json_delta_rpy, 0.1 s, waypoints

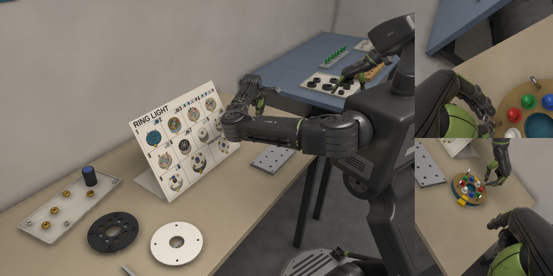R 328 -231 1040, 0 2 -100, 71 71 1, 72, tips 15 -12 123, 15 105 124, 7 44 75, -10 40 66, -21 39 60. L 572 27 909, 2 1 -100, -57 82 0, 6, tips 15 -35 124, 24 -54 125, 7 -58 125, -10 -43 57, -21 -41 52. Base. Camera -376 875 1614, 71 -43 -55, -53 -85 -2

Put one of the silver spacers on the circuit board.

{"right": {"position": {"x": -0.1, "y": 0.6, "z": 0.2}, "rotation": {"roll": -0.3, "pitch": -0.2, "yaw": -0.5}, "grip": 0.75, "thumb": {"thumb_x": 0.5, "thumb_y": -0.2, "thumb_z": -0.1}, "index": {"index_x": -0.1, "index_y": 0.3, "index_z": 0.6}, "middle": {"middle_x": 0.0, "middle_y": 0.0, "middle_z": -0.1}, "ring": {"ring_x": -0.1, "ring_y": 0.1, "ring_z": 0.0}, "little": {"little_x": 0.4, "little_y": 0.0, "little_z": -0.2}}, "left": {"position": {"x": 0.0, "y": 0.0, "z": -6.3}, "grip": 0.00, "thumb": {"thumb_x": -1.2, "thumb_y": -7.3, "thumb_z": -2.0}, "index": {"index_x": -0.3, "index_y": 1.0, "index_z": -0.4}, "middle": {"middle_x": -0.4, "middle_y": 5.9, "middle_z": -2.7}, "ring": {"ring_x": -0.3, "ring_y": -0.2, "ring_z": -0.6}, "little": {"little_x": -0.2, "little_y": -0.4, "little_z": -0.4}}, "base": {"forward": -0.1, "left": -0.5, "turn_left": 0.0}}
